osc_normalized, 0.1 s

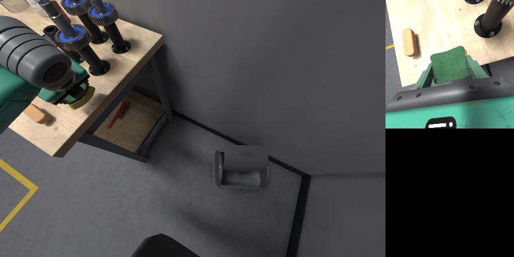R 302 470 980, 5 58 -81, 100 -9 0, 72. Base. Camera 250 26 1309, 32 17 -93, 46 -89 0

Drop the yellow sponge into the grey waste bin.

[0.026, -0.140, -0.051, -0.014, 0.000, -0.040, -0.29, 0.000, 0.000, 0.000]
